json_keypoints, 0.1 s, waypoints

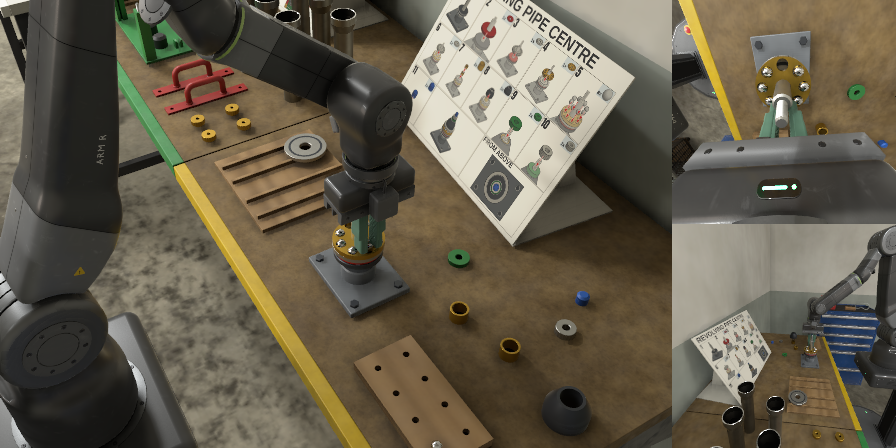R 482 1 101, 0 0 -100, 100 1 0, 12. Base. Camera 114 -599 809, 34 64 -69, 87 -48 -2
{"arm": {"points": [482.0, 0.6, 221.4, 465.3, 1.0, 101.4, 497.7, 1.3, 101.3]}, "base": [0.0, 0.0, 0.000]}

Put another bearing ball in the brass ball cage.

{"arm": {"points": [481.9, 0.0, 222.2, 462.5, 0.8, 102.2, 500.9, 0.7, 102.1]}, "base": [0.3, 0.3, 0.000]}
